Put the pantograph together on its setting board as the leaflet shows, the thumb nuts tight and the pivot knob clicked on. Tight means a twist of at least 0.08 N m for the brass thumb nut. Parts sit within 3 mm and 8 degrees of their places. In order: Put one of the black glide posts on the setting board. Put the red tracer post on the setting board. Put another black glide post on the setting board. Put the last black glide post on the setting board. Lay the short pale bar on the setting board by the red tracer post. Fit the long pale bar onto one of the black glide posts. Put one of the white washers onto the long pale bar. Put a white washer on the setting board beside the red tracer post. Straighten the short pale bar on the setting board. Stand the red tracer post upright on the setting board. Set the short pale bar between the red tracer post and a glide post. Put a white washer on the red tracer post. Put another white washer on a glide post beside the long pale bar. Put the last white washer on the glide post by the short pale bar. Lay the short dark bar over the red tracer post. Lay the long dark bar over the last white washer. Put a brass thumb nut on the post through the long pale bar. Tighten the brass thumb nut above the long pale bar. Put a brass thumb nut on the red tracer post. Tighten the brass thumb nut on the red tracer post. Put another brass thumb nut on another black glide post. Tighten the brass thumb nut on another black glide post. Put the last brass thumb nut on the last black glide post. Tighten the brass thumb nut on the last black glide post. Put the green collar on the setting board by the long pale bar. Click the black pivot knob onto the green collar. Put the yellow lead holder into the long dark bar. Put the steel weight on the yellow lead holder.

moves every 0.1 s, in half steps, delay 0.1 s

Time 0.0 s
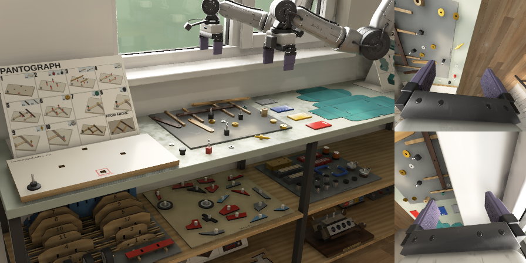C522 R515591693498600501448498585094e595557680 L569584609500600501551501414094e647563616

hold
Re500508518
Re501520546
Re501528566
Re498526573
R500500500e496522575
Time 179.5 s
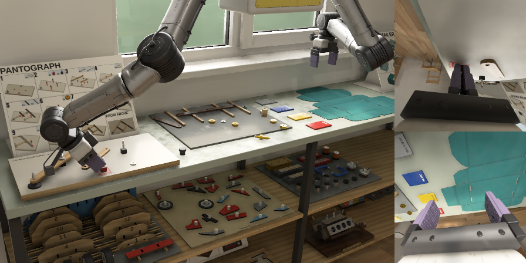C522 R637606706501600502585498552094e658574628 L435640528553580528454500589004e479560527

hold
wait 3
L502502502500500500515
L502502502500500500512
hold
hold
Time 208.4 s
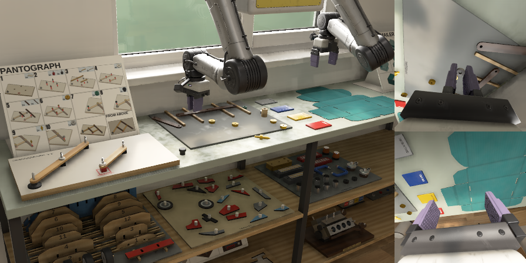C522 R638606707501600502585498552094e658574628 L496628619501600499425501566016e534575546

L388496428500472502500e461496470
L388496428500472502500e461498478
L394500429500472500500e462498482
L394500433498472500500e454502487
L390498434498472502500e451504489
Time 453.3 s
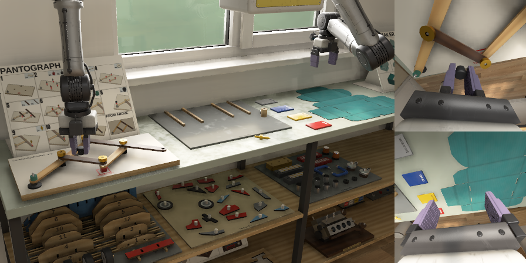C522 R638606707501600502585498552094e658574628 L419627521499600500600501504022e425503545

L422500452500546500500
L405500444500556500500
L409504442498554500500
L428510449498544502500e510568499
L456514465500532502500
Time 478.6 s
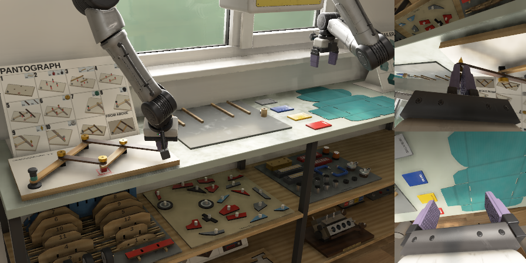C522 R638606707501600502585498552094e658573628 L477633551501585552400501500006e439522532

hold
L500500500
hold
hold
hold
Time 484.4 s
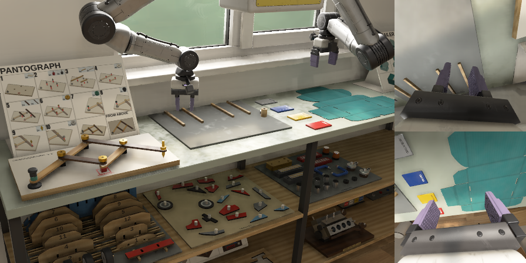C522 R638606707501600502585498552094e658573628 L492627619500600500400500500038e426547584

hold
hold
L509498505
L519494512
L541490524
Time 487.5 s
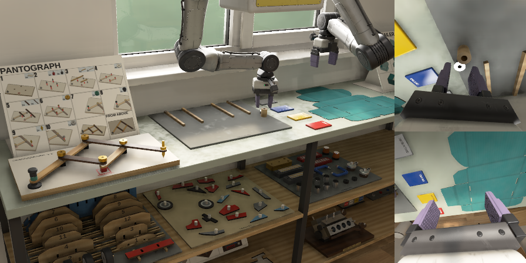C522 R638606707501600502585498552094e658573628 L570641668501600500400501499038e496581637

L500530502
L500520502
L500512502
hold
hold
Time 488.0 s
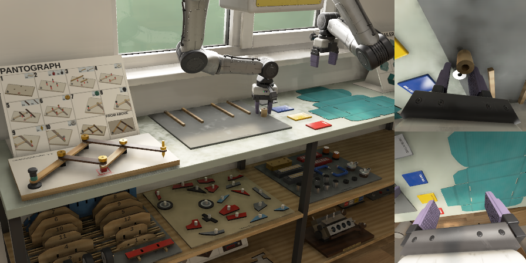C522 R638606707501600502585498552094e658573628 L571646668501600500400501499038e497581636

hold
L498500500500500500462
hold
L500500500
hold
hold
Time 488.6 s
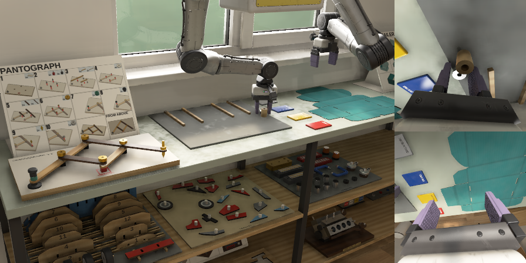C522 R638606707501600502585498552094e658573628 L570646668501600500400501499029e497581636

hold
hold
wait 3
L500492500
L498482500
L496466500
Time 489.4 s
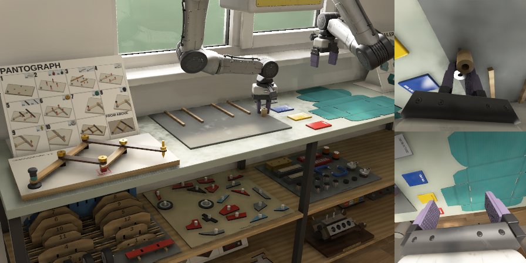C522 R638606706501600502585498552094e658573628 L570645668501600500400501499025e496581636

L496452498e481492512
L489436487500504500500e469490511
L475430473500510500500e456490505
L457434452500516500500e441490494
L443444438500522500500e428490486
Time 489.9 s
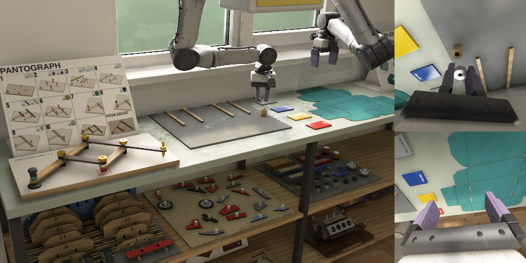C522 R638606707501600502585498552094e658573628 L565629663501600500400501505025e487579637

L429464421498526500500e417488475
L420480410498530502500e410486466
L419492400500532502500e411484457
L422496396500534500500e414482453
L422498396498534500500e416476451
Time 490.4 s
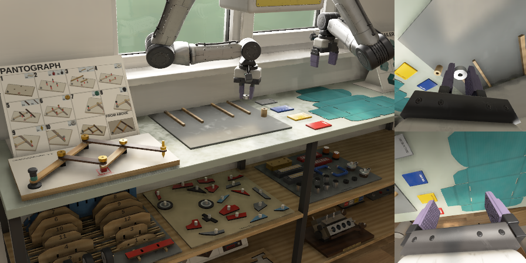C522 R638606707501600502585498552094e658573628 L546623639501600500405501532025e464575628

L421498400498534500500e418470451
L418500398498534500500e420466446
L418502394500534500500e423462440
L420502394500532500500e426464410
L422500398500532500500e429462367
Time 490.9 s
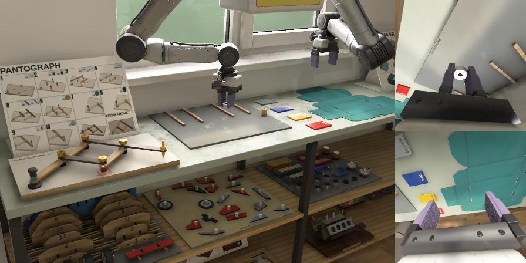C522 R638606707501600502585498552094e658574628 L525623612501600500419501559025e443566612

L424500396498532500500e436452334
L422500394500532502500e445434325
L418500394500532502500e451412330
L416500394500534500500e459394350
L416500398500534500500e467386381
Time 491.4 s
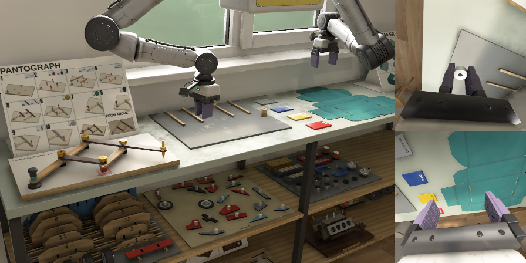C522 R638606706501600502585498552094e658573628 L505623585501600499440501580025e429547569

L421500402500534500500e479388402
L423500404500532500500
L421504402500532500500
L430508411500528500500
L444510428500522500500
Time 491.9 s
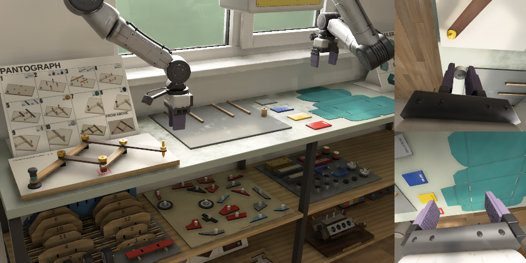C522 R637606706501600502585498552094e658573628 L484624559500600499466501594025e425521550

L463508452500514500500
L475506471500510500500
L486504485
hold
hold
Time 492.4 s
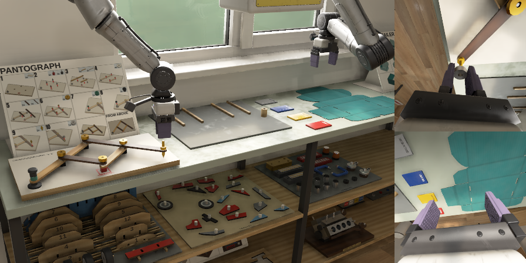C522 R638606707501600502585498552094e658573628 L478625552500600499473501596025e425516548

hold
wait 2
L496504500
L492508499502500502500
L494510501
L500512502
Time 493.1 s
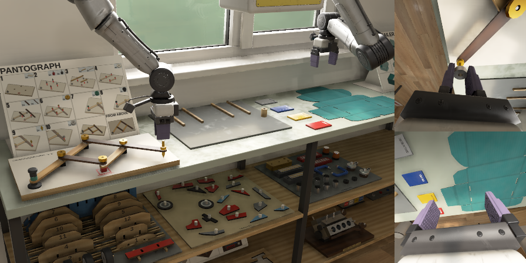C522 R638606707501600502585498552094e658573628 L477626552500600500473500596025e425516548

L504512502
L504512502
L502510500
L500508502
L500508502
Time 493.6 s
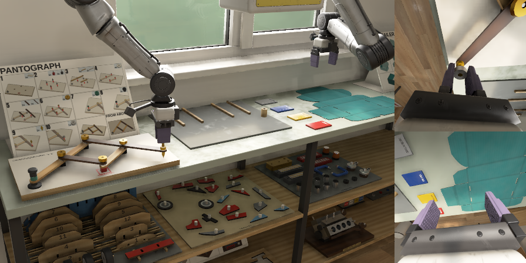C522 R638606707501600502585498552094e658573628 L478629552500600500473500596025e425520549

L500510502
L498512500498500500500
L498512500492500501500
L498510500486500504500
L500508500484500504500
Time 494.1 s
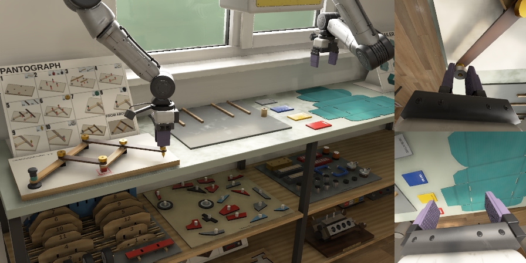C522 R638606706501600502585498552094e658573628 L477632552499600495473504596025e425523551

L500506500482500504500
L500504498484500504500
L500504498488500503500e502510502
L502504498
L500506498
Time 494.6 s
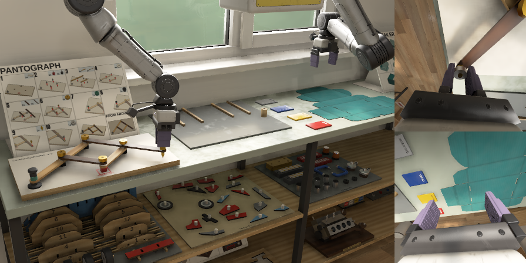C522 R638606707501600502585498552094e658573628 L478633552496599484473515595025e425526553

hold
hold
hold
hold
L500500500
hold
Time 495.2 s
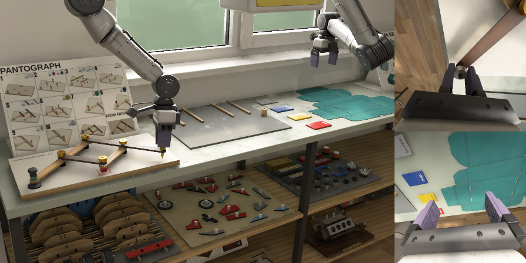C522 R638606707501600502585498552094e658573628 L478634552496599484473515595025e425526553

hold
hold
L500500500500500500514
L500500500500500500511
hold
hold
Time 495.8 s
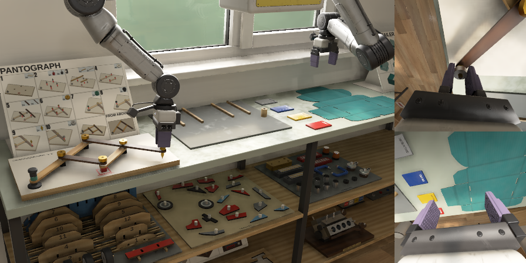C522 R638606707501600502585498552094e658573628 L478634552496599484473515595028e425526553

hold
hold
hold
L500494500
L500484498
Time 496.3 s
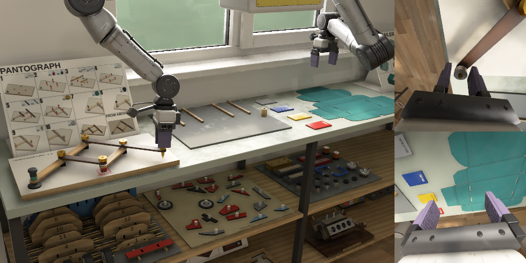C522 R638606707501600502585498552094e658573628 L478633552496599484473515595036e425526552

L500468498
L502452498502500500500
L503436494508500497500
L509428489514500496500
L511432487516500496500
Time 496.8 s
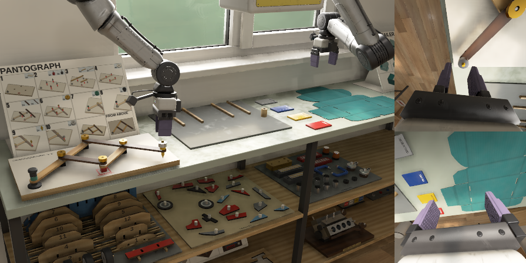C522 R638606707501600502585498552094e658573628 L479620551497599489473510596036e425513547

L513442489518498496500
L511458491514498496500
L507472493510500497500
hold
hold
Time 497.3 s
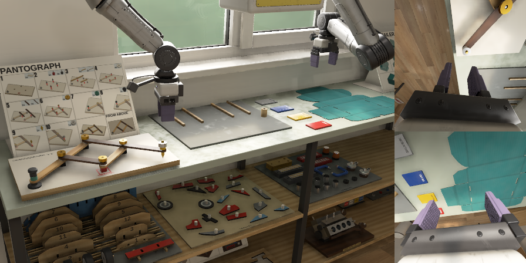C522 R638606706501600502585498552094e658573628 L481610549500600499473501596036e426502543

hold
L500500500
hold
hold
hold
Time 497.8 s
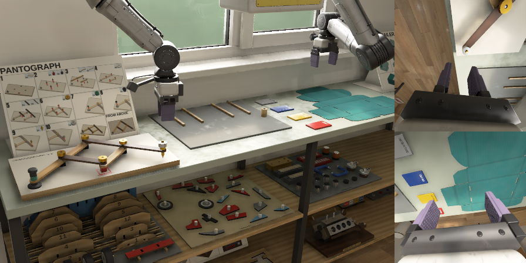C522 R638606707501600502585498552094e658573628 L481610549500600499473501596036e426502543

hold
hold
hold
hold
hold
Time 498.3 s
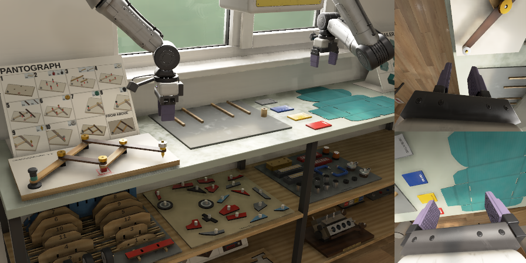C522 R638606707501600502585498552094e658573628 L481610549500600499473501596036e426502543

done
